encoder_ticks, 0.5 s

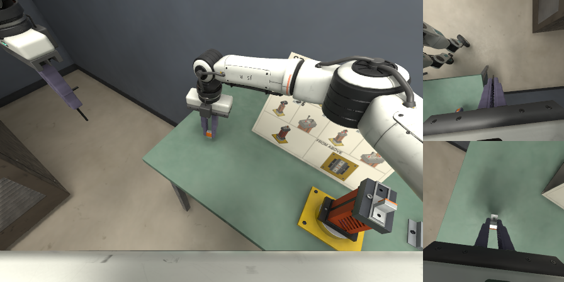R joints 83 1 -99 57 -91 78 -106, 538 7 861, 0 0 -100, -31 -95 0, 19. L joints 116 58 -109 92 -76 93 -1, 480 349 1056, 0 0 -100, 55 83 0, 4. Torso joints 399. Base. Head 0 54. Camera 143 0 1358, 58 0 -81, 0 -100 0
2991,2059,916,2692,1014,2935,843,19,3364,2704,807,3093,1180,3102,2034,4,399,0,0,2048,2049,2667

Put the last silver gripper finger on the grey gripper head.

3056,2076,950,2725,1050,3000,851,0,3364,2704,807,3093,1180,3102,2034,0,399,0,0,2048,2049,2666
